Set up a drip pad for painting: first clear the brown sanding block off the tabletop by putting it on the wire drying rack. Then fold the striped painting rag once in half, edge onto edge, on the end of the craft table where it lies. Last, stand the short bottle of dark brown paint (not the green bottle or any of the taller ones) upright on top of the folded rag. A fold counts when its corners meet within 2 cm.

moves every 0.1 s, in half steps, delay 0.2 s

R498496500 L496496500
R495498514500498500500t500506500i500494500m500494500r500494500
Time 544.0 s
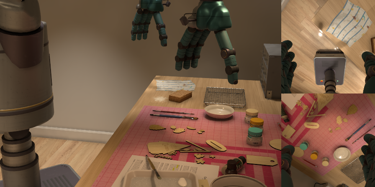C518 R565573557500600500447500585202t500381732i537616735m500616735r463616735e478414554 L519574731500600500553500415202t500620732i537383734m500383734r463383734e432421703

R492502534500496500500t500511500i500489500m500489500r500489500
R486510561500494500500t500511500i500489500m500489500r500489500 L498498502
R485516583498492500500t500509499i500489499m500489499r500489499
R482518601498490500500t500507499i500489499m500489499r500489499
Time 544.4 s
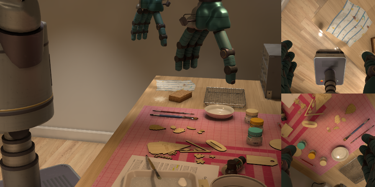C518 R564575564500600501445499583187t500391732i537606735m500606735r463606735e478414556 L519574731500600500553500415202t500620732i537383734m500383734r463383734e432421702

R482518605500488500500t500506500i500489500m500489500r500489500
R482518607500488500500t500507500i500488500m500488500r500488500
R482520605500488500500t500508500i500487500m500487500r500487500
R480522607502488500500t500508500i500488500m500488500r500488500
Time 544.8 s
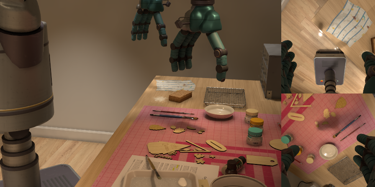C518 R561580585500600499438500579167t500398732i537593735m500593735r463593735e482415565 L519574731500600500553500415202t500620732i537383734m500383734r463383734e432421702

R482520607502488498500t500509500i500488500m500488500r500488500
R482520607502488498500t500509499i500488500m500488500r500488500
R480518607500488500500t500510499i500488500m500488500r500488500 L496496500
R480520607502488500500t500510500i500488500m500488500r500488500
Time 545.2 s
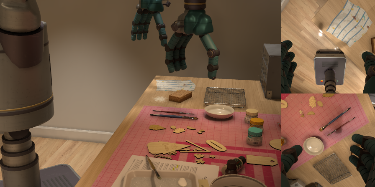C518 R557585608500600500432501573141t500408732i537577734m500577734r463577734e486417575 L519574731500600500553500415202t500620732i537383734m500383734r463383734e432421702

R482520607502488500500t500511500i500489500m500489500r500489500
R482520605502488500500t500511500i500495500m500495500r500495500
R482520607502488498500t500512500i500496500m500496500r500496500
R482518603502490498500t500512500e516526569
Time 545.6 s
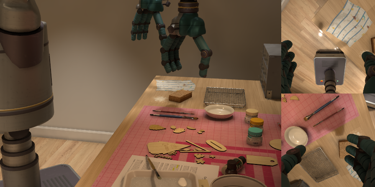C518 R553590631499600499425500567117t500420732i537565734m500565734r463565734e490421588 L519574731500600500553500415202t500620732i537383734m500383734r463383734e432421702

R482518595500490498500t500511500
R487512577500492498500t500502500i500498500m500498500r500498500
R489508553502494498500t500506500i500495500m500495500r500495500
R494502528t500503500i500499500m500499500r500499500
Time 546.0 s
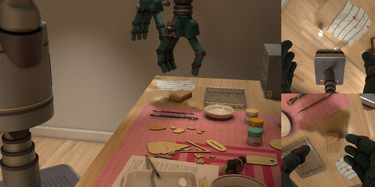C518 R550595651500600499421500561104t500431732i537563734m500563734r463563734e492426602 L519574731500600500553500415202t500620732i537383734m500383734r463383734e432421702

Rt500506500i500498500m500498500r500498500 L498496498
Rt500502500i500502500m500502500r500502500
hold
hold
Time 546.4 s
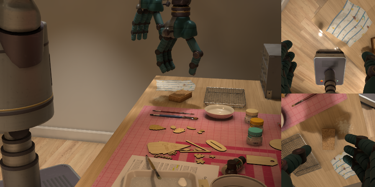C518 R550596655500600500420500560098t500435732i537561734m500561734r463561734e492426603 L519574731500600500553500415202t500620732i537383734m500383734r463383734e432421702

R496496500 L496496502
hold
R494492500
hold
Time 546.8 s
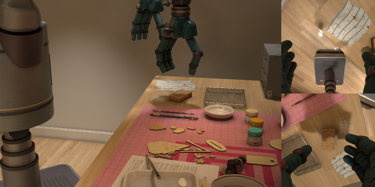C518 R550596655500600500420500560099t500435732i537562734m500562734r463562734e492426603 L519574731500600500553500415202t500620732i537383734m500383734r463383734e432421702

hold
hold
R502520506t500504500i500496500m500496500r500496500
R505548510t500505500i500495500m500495500r500495500
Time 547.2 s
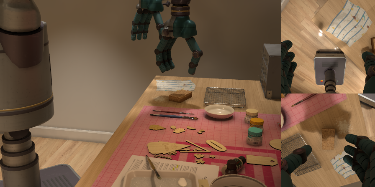C518 R549595655500600500420500560099t500435732i537562734m500562734r463562734e492426603 L519574731500600500553500415202t500620732i537383734m500383734r463383734e432421702

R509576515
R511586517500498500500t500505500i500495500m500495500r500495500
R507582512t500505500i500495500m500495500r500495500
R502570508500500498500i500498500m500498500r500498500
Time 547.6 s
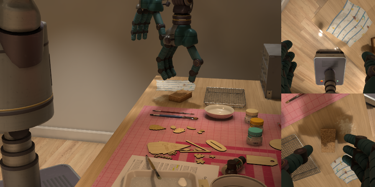C518 R551610657499600499420499560090t500439732i537558734m500558734r463558734e498437608 L519574731500600500553500415202t500620732i537383734m500383734r463383734e432421702

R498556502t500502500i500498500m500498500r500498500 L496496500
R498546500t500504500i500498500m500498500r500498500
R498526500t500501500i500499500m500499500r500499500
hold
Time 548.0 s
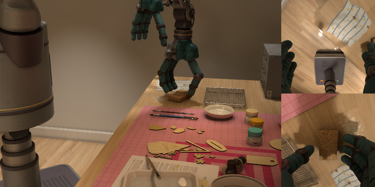C518 R552624658498600499420499560084t500443732i537554735m500554735r463554735e503448612 L519574731500600500553500415202t500620732i537383734m500383734r463383734e432421702

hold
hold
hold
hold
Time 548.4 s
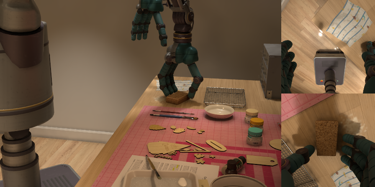C518 R552625658499600500420500560082t500444732i537554735m500554735r463554735e503448612 L519574731500600500553500415202t500620732i537383734m500383734r463383734e432421702

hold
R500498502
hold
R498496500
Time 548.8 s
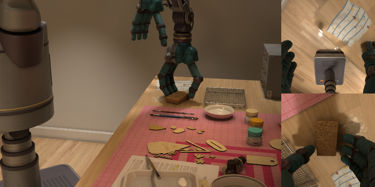C518 R552625658500600500420500560082t500444732i537554735m500554735r463554735e503448612 L519574731500600500553500415202t500620732i537383734m500383734r463383734e432421702

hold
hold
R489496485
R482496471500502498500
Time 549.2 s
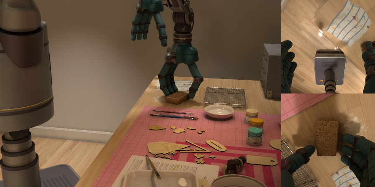C518 R552625658499600500420500560082t500444732i537554735m500554735r463554735e503448612 L519574731500600500553500415202t500620732i537383734m500383734r463383734e432421702

R478494465
R480492471502502500500
R487494481
hold
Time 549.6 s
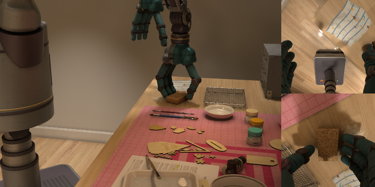C518 R549625652501600500421500561082t500444732i537554735m500554735r463554735e502444609 L519574731500600500553500415202t500620732i537383734m500383734r463383734e432421702

R498496502
hold
Rt500503500i500497500m500497500r500497500
R498496500t500505500i500495500m500495500r500495500
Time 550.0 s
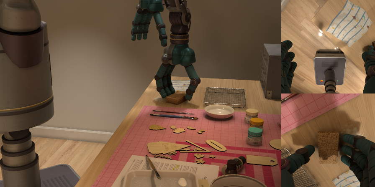C518 R548625651500600500421500561082t500444732i537554735m500554735r463554735e502444608 L519574731500600500553500415202t500620732i537383734m500383734r463383734e432421702

Rt500505500
Rt500505500i500495500m500495500r500495500
Rt500505500i500495500m500495500r500495500
Rt500505500i500495500m500495500r500495500
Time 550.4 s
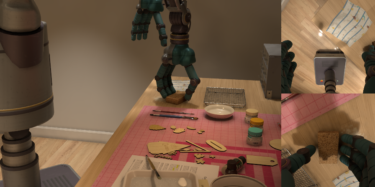C518 R548625651500600500421500561073t500448732i537549735m500549735r463549735e502444608 L519574731500600500553500415202t500620732i537383734m500383734r463383734e432421702

Rt500506500i500495500m500495500r500495500
Rt500506500i500495500m500495500r500495500
Rt500506500i500495500m500495500r500495500
Rt500501500i500495500m500495500r500495500
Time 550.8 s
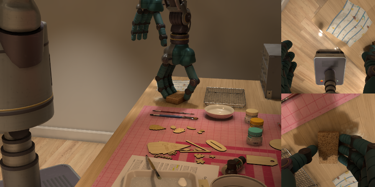C518 R548625651500600500421500561061t500454732i537544735m500543735r463543735e502444608 L519574731500600500553500415202t500620732i537383734m500383734r463383734e432421702

Rt500502500i500499500m500499500r500499500
Rt500506498i500498499m500498499r500498499
Rt500510497i500497499m500497499r500498499
Rt500511497i500496499r500496499
Ri500495499m500495499
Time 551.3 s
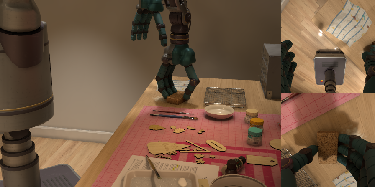C518 R548625651500600500421500561059t500455732i537542735m500542735r463542735e502444608 L519574731500600500553500415202t500620732i537383734m500383734r463383734e432421702

Rr500495499
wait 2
R498472500
R498446500
R508420502
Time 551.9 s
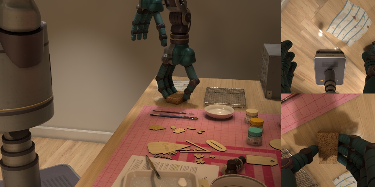C518 R548624651500600500421500561058t500456732i537542735m500542735r463542735e502443608 L519574731500600500553500415202t500620732i537383734m500383734r463383734e432421702

R520414503500498500500
R556436505498488500500
R586466505498478502500
R604490506500476502500e536566494
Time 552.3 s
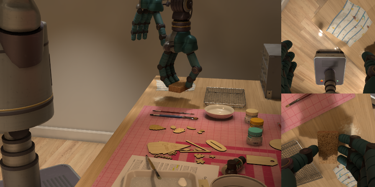C518 R554608652501600500419501558058t500456732i537542735m500542735r463542735e498435603 L518573731500600500553500415202t500620732i537383734m500383734r463383734e432421702

R608496504500476500500e536574500
R604496506500476498500
R604496506500478496500
R606496506502478494500
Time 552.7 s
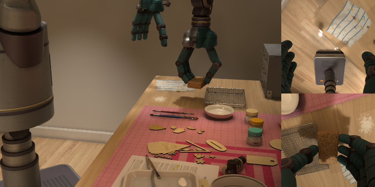C518 R576607653498600499409499542058t500456732i537542735m500542735r463542735e506450602 L519574731500600500553500415202t500620732i537383734m500383734r463383734e432421702

R604500506502478494500
R596512506500478494500
R580530505500482494500
R546546505500490492500
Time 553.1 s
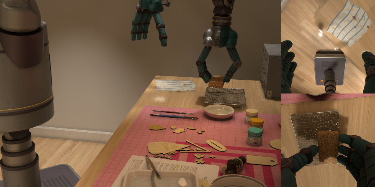C518 R598607654497600500403498526058t500456732i537542735m500542735r463542735e512470605 L519574731501600501553500415202t500620732i537383734m500383734r463383734e431421702

R516550503
R500540500
R498524500
R498510500
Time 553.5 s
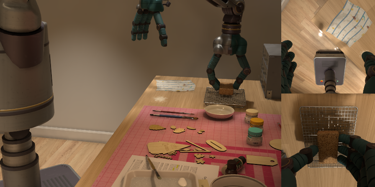C518 R605617654499600500402499522058t500456732i537542735m500542735r463542735e513484609 L519574731500600500553500415202t500620732i537383734m500383734r463383734e431421702

hold
hold
hold
hold
